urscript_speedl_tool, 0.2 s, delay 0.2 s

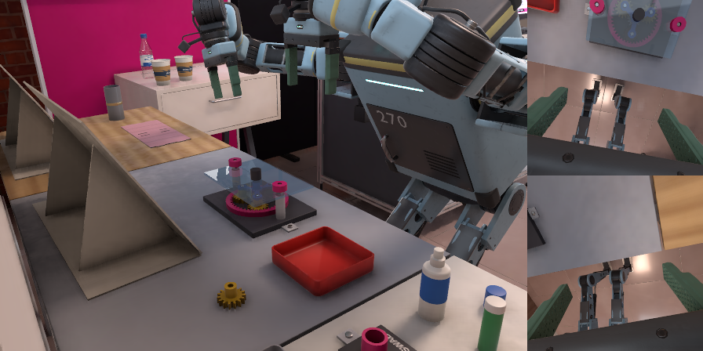R -105 241 1157, 15 97 -17, -48 22 85, 110. L 85 171 877, 0 100 0, -54 0 84, 110. Base. Camera 413, -2 38 92, 100 4 0

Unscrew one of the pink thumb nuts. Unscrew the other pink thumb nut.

speedl(in_tool([0.011, -0.076, -0.025, -0.24, 0.02, -0.08]), a=5) # right
rq_move(0) # right
speedl(in_tool([0.000, 0.000, 0.000, 0.00, 0.00, 0.00]), a=5) # left
rq_move(0) # left
set_base([0.000, 0.000, 0.00])
